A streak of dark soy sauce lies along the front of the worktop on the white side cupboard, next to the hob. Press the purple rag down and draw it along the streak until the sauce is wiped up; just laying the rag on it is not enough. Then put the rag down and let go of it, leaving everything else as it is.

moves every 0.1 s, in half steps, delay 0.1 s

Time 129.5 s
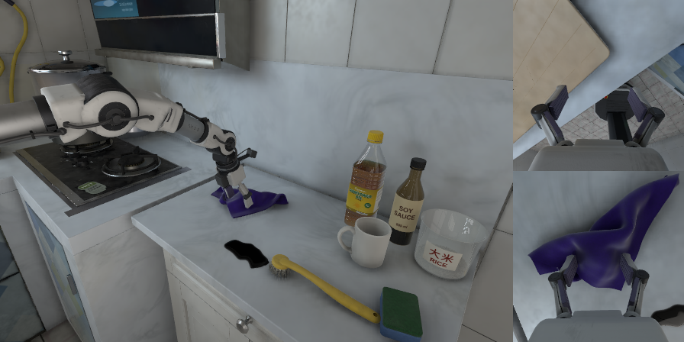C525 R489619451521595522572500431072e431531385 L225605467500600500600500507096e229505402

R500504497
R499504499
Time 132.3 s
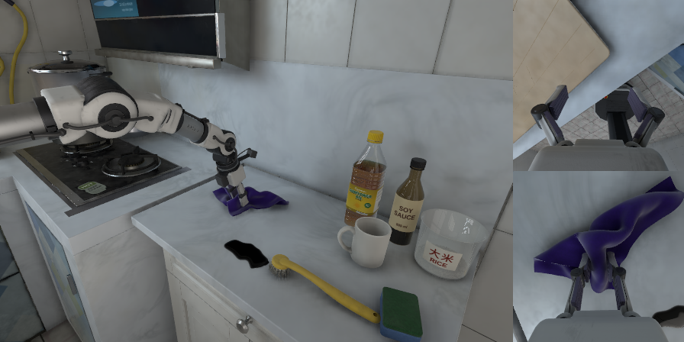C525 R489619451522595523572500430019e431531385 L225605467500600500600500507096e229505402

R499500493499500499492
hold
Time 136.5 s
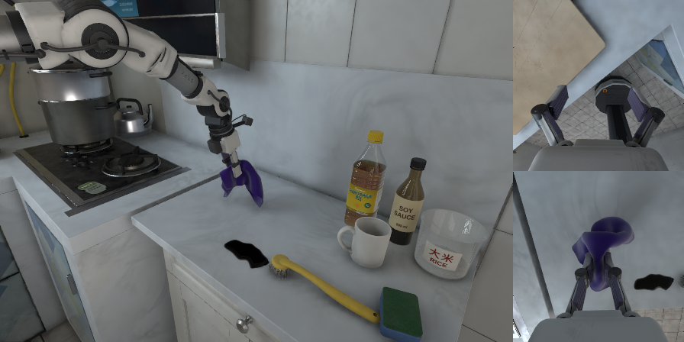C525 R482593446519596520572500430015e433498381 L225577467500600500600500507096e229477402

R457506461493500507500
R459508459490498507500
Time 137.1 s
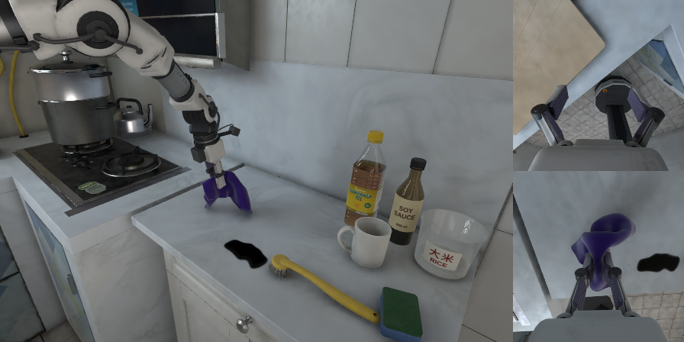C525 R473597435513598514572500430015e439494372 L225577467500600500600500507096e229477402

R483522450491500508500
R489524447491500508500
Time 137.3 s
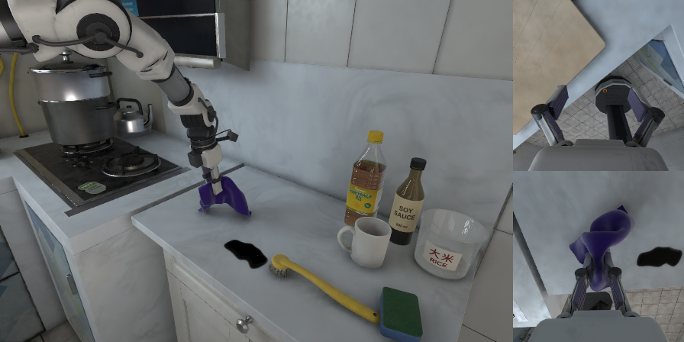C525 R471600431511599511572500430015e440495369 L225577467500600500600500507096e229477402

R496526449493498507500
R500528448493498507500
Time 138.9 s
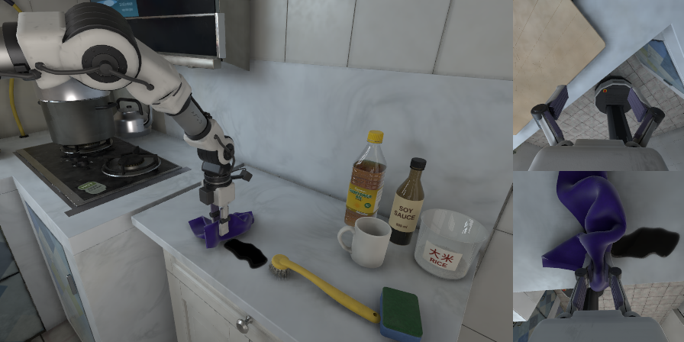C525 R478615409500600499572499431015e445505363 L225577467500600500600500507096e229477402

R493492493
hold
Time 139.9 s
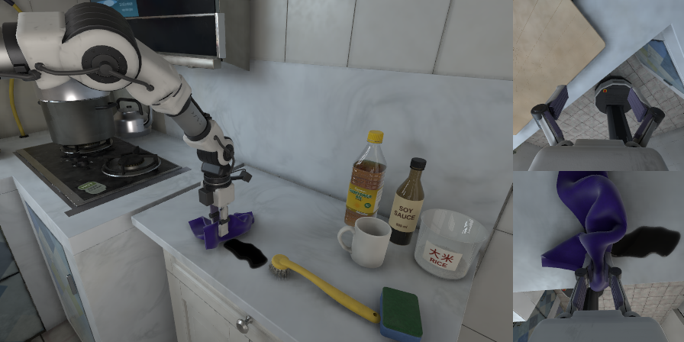C525 R478616408500600499572499431015e445505363 L225577467500600500600500507096e229477402

R497502497
R497502497
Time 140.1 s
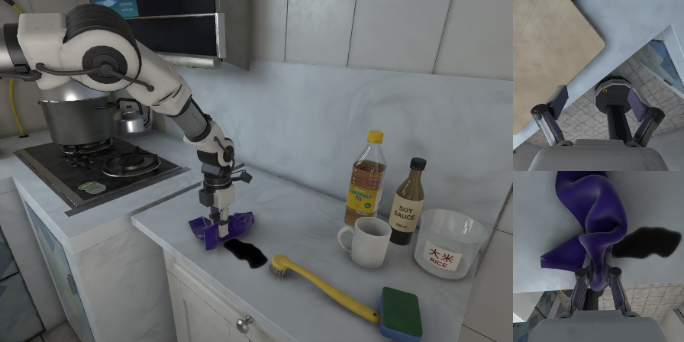C525 R478616409500600499572499431015e445505364 L225577467500600500600500507096e229477402

R500504497
R500504497
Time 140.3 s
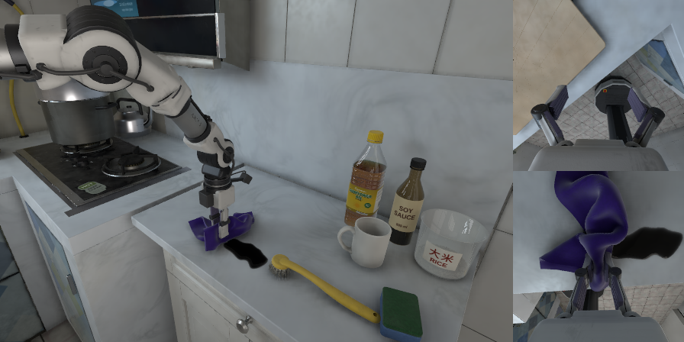C525 R478617409500600499572500430015e444506365 L225577467500600500600500507096e229477402

R500504497
R500504497
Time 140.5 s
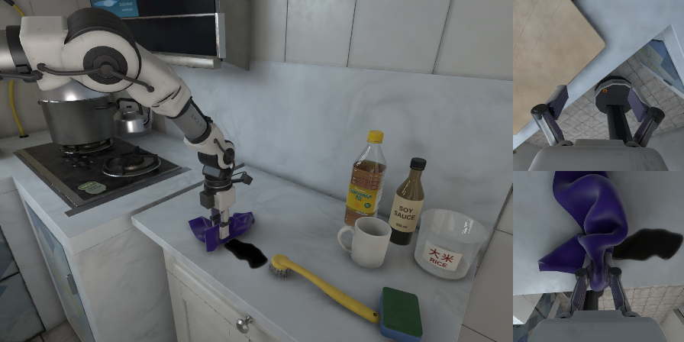C525 R479618409500600499572499431015e444506366 L225577467500600500600500507096e229477402

R497496497
hold
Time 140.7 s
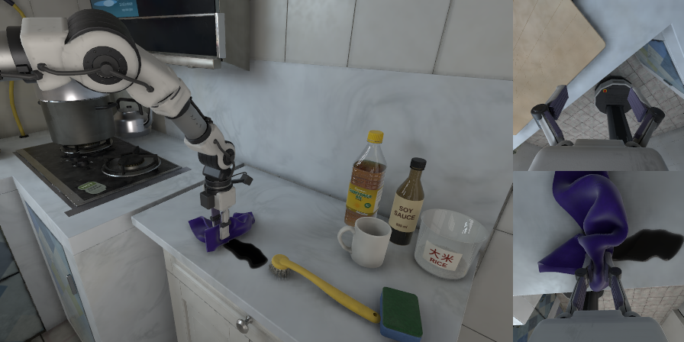C525 R479618409500600499572499431015e444506366 L225577467500600500600500507096e229477402

hold
hold
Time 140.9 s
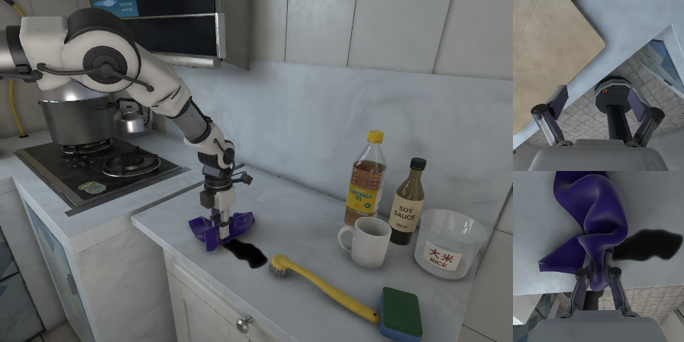C525 R479618409500600499572499431015e444506366 L225577467500600500600500507096e229477402

hold
hold
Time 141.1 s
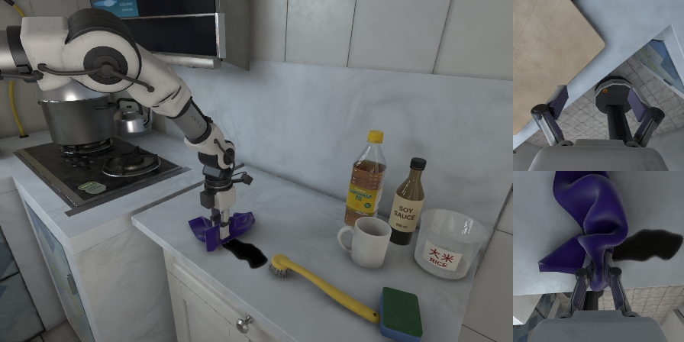C525 R479617409500600499572499431015e444506366 L225577467500600500600500507096e229477402

hold
R500498494
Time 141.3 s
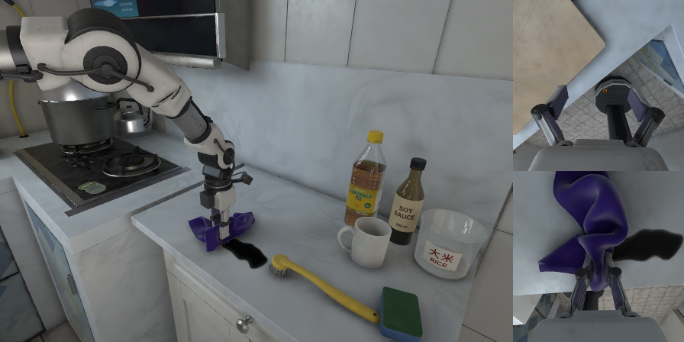C525 R479617409500600499572499431015e444506366 L225577467500600500600500507096e229477402

R503500492
R504502490
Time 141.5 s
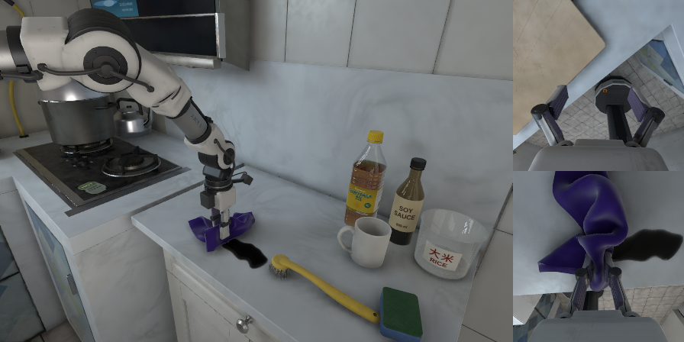C525 R479618408500600500572500431015e444506366 L225577467500600500600500507096e229477402

R507500487
R509500486
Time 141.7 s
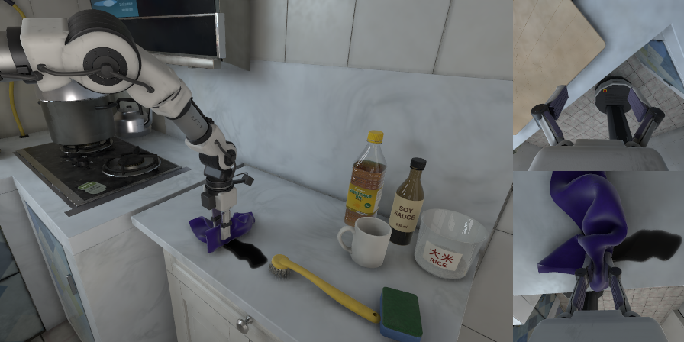C525 R480618408500600500572500431015e444507366 L225577467500600500600500507096e229477402

R510502488
R510502488
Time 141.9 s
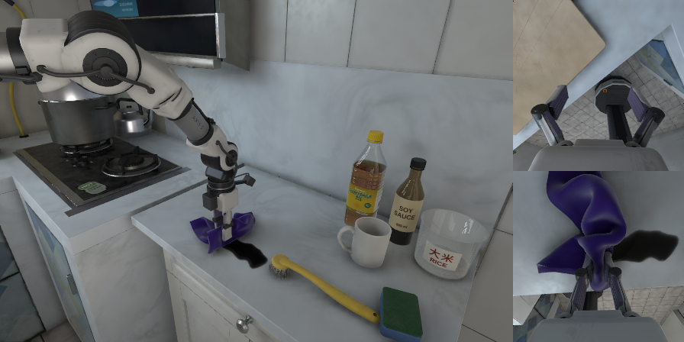C525 R481618407500600500572500431015e444507365 L225577467500600500600500507096e229477402

R510502485
R512502483
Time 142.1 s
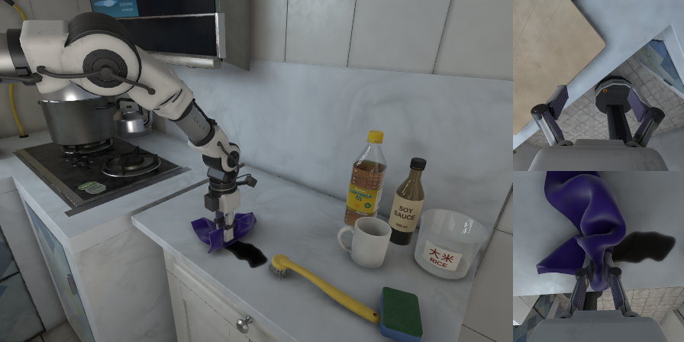C525 R482618406500600500572500431015e444508365 L225577467500600500600500507096e229477402

R513502485500500500500
R515502483
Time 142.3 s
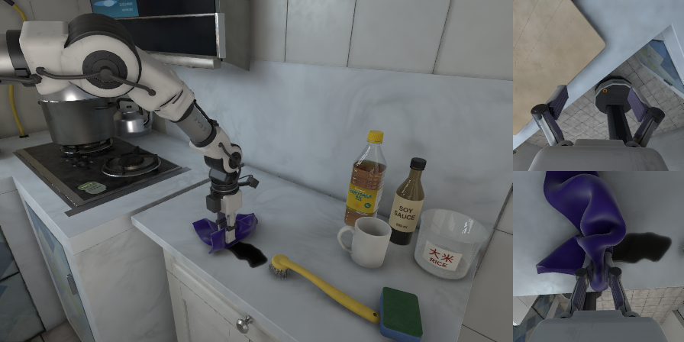C525 R483618405500600500572500431015e445508364 L225577467500600500600500507096e229477402

R513502482
R515502481
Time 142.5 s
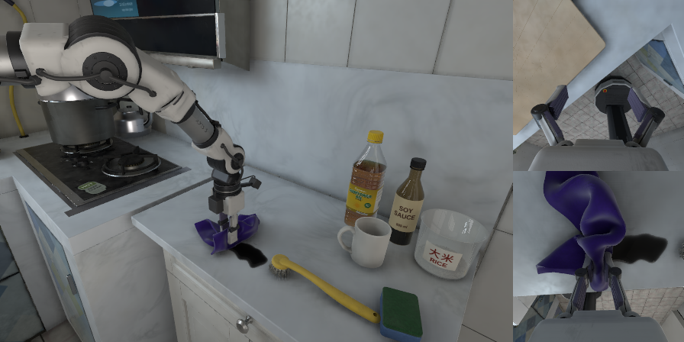C525 R485618404500600500572500431015e445509364 L225577467500600500600500507096e229477402

R515502481
R513502479
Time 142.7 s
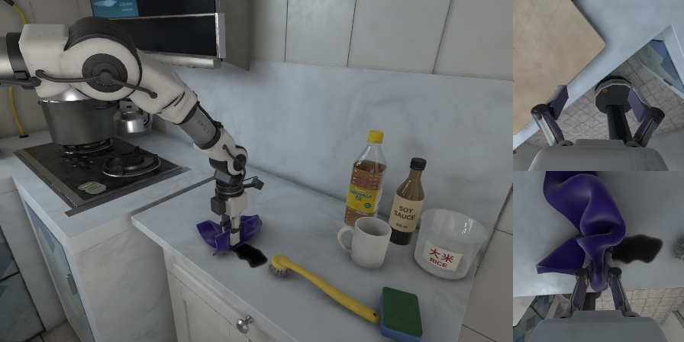C525 R486618403500600500572500430015e445509363 L225577467500600500600500507096e229477402

R513502479
R515502481
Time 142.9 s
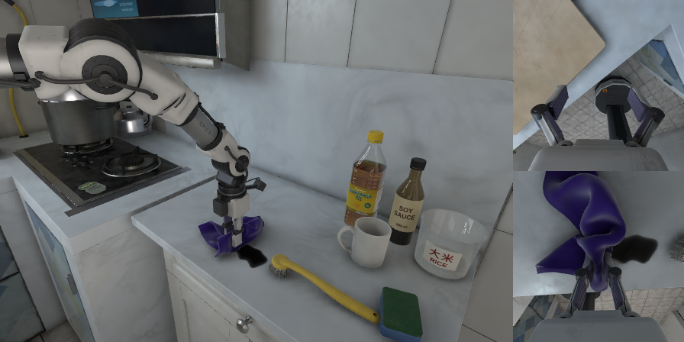C525 R488618401500600500572500431015e446510362 L225577467500600500600500507096e229477402

R516502479
R515502481
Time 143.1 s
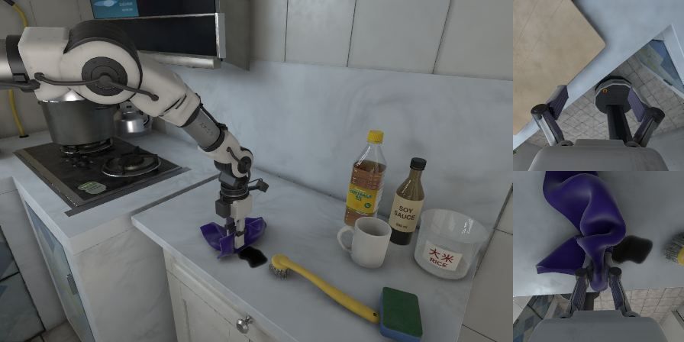C525 R489618400500600500572500431015e446510362 L225577467500600500600500507096e229477402

R515504478
R515502478
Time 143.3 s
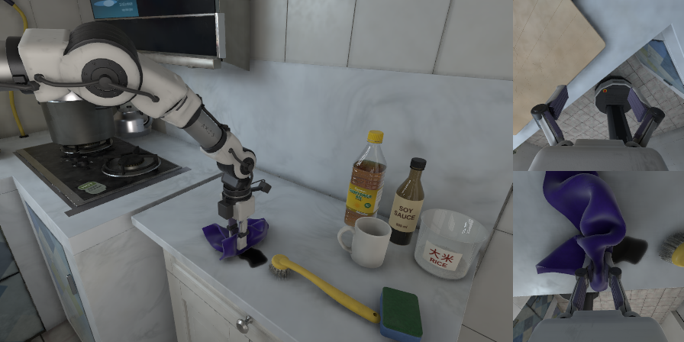C525 R491618399500600500572500431015e446511361 L225577467500600500600500507096e229477402

R515502478
R513502479
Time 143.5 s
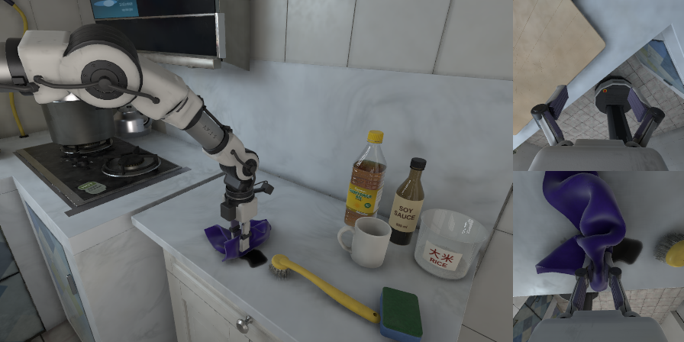C525 R493618397500600500572500430015e447511360 L225577467500600500600500507096e229477402

R513502479
R513504479
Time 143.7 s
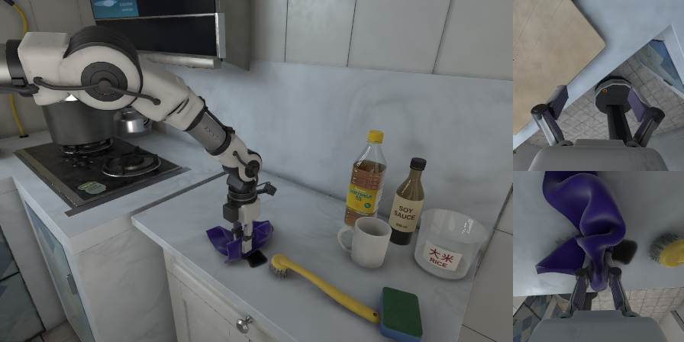C525 R494618396500600500572500430015e447512360 L225577467500600500600500507096e229477402

R512502478
R512502478
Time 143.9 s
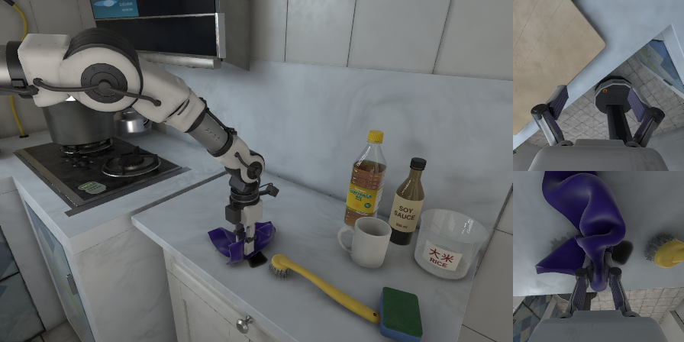C525 R496618394500600500572500430015e447513359 L225577467500600500600500507096e229477402

R512502478
R513502479
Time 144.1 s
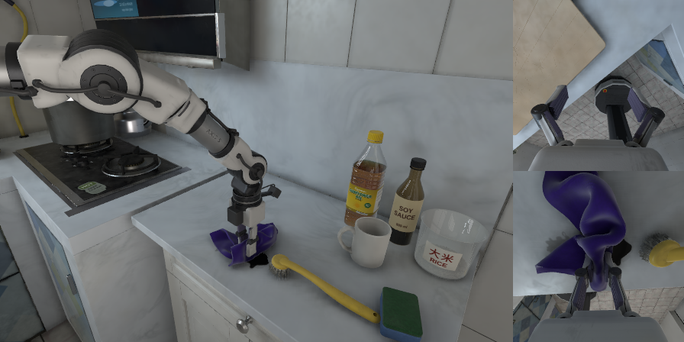C525 R497618393500600500572500431015e447513358 L225577467500600500600500507096e229477402

R512504480
R509504480
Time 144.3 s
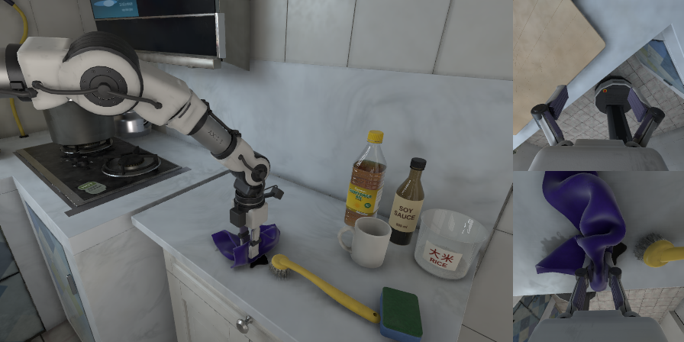C525 R498618391500600500572500430015e447514358 L225577467500600500600500507096e229477402

R509502480
R509502480
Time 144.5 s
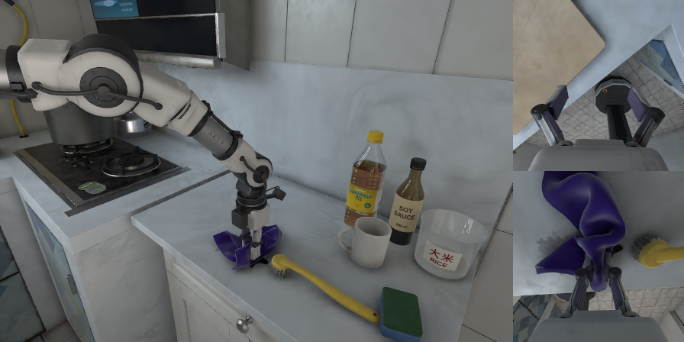C525 R499618390500600500572500431015e448514358 L225577467500600500600500507096e229477402

R509502480
R508504482
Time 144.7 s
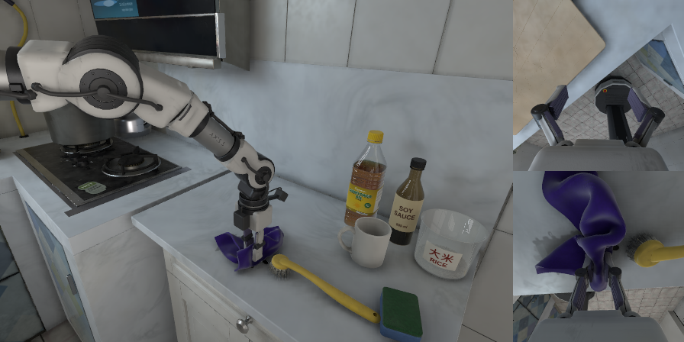C525 R501618389500600500572500430015e448515357 L225577467500600500600500507096e229477402

R508504482
R506502483
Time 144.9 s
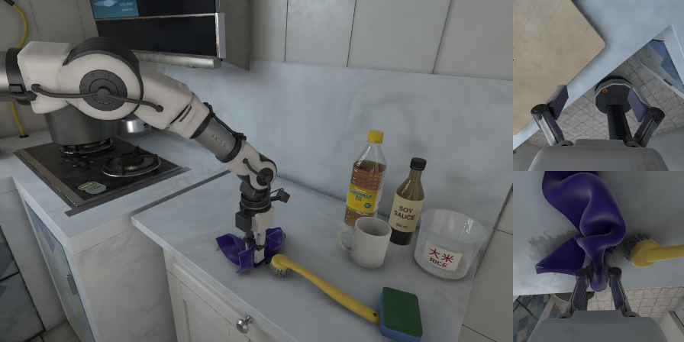C525 R501618388500600500572500431015e448515357 L225577467500600500600500507096e229477402

R506502483
R506502483
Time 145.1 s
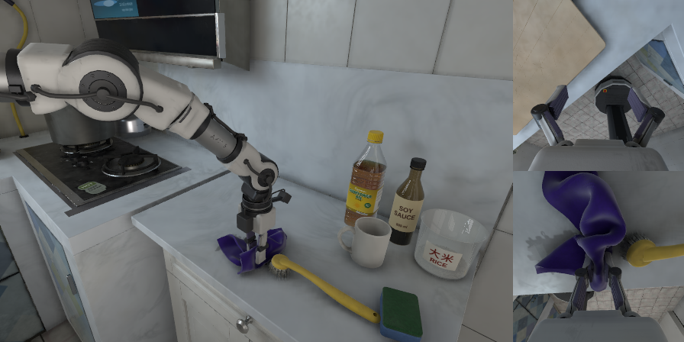C525 R502618387500600500572500431015e448515357 L225577467500600500600500507096e229477402

R505504485
R502504487
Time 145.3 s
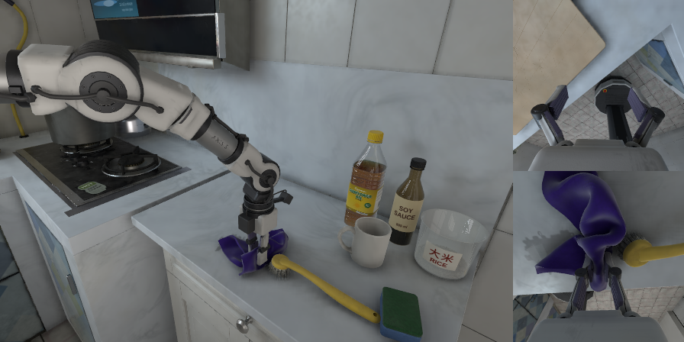C525 R503618386500600500572500430015e448516356 L225577467500600500600500507096e229477402

hold
hold
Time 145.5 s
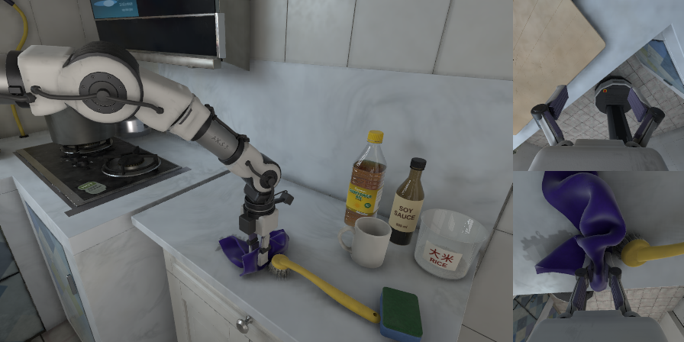C525 R503618386500600500572500430015e448516357 L225577467500600500600500507096e229477402

hold
R497502489
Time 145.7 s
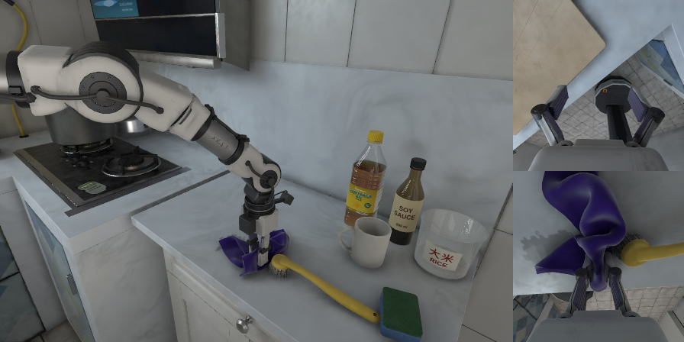C525 R503618386500600500572500430015e448516357 L225577467500600500600500507096e229477402

R496502484
R493504481
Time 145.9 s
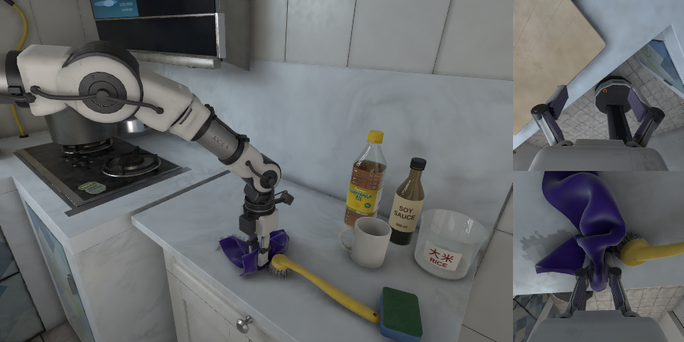C525 R503618385500600501572500431015e448516355 L225577467500600500600500507096e229477402

R488502481
R483502483
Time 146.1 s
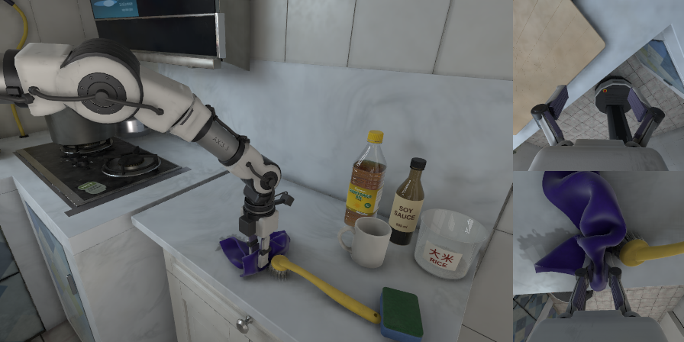C525 R503618384501600501572500431015e449515353 L225577467500600500600500507096e229477402

R482502487
R482502492
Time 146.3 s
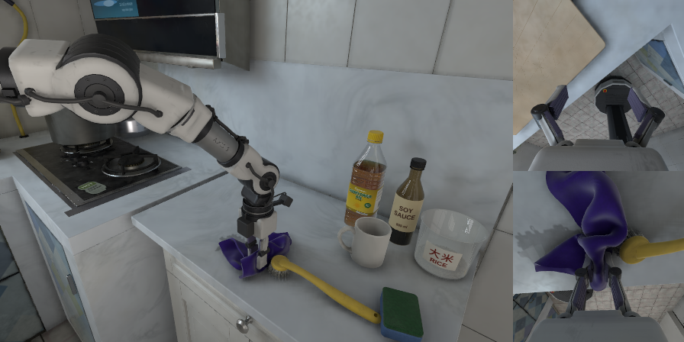C525 R502618383501600501572500430015e450514350 L225577467500600500600500507096e229477402

R482502498
R482500501
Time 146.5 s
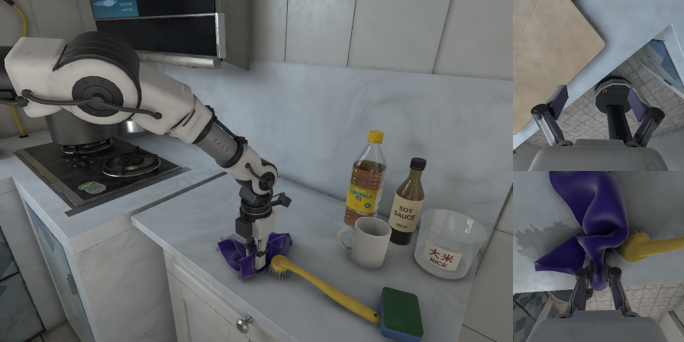C525 R501619383501600500572500430015e450514350 L225577467500600500600500507096e229478402

R482500504
R480502505
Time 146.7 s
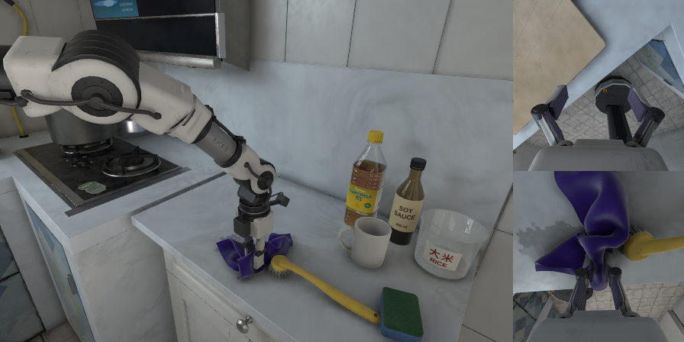C525 R500619384501600500572499430015e450513349 L225577467500600500600500507096e229478402

R481502507
R480500508
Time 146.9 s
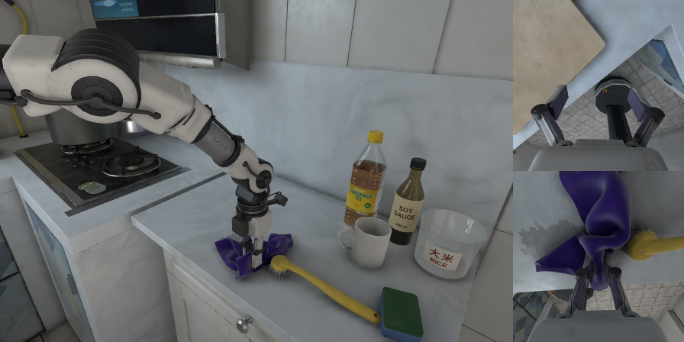C525 R499619385501600500572499430015e450513349 L225577467500600500600500507096e229478402

R480500508
R480502511
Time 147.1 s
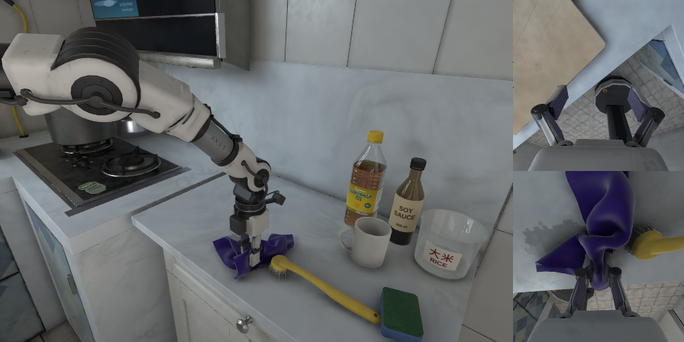C525 R498619386501600500572499430015e450513349 L225577467500600500600500507096e229478402

R480500511
R477500511
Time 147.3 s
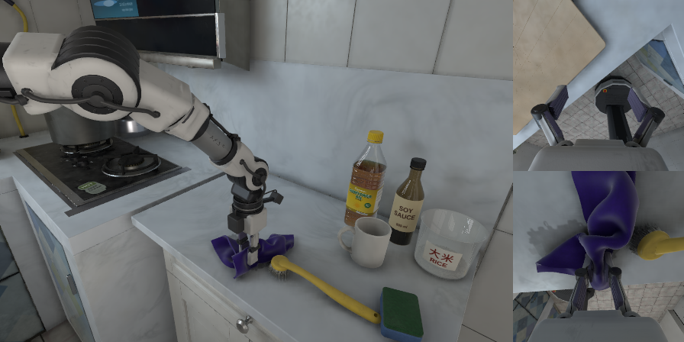C525 R496618388501600500572499430015e450512350 L225577467500600500600500507096e229478402

R477502511
R478500512
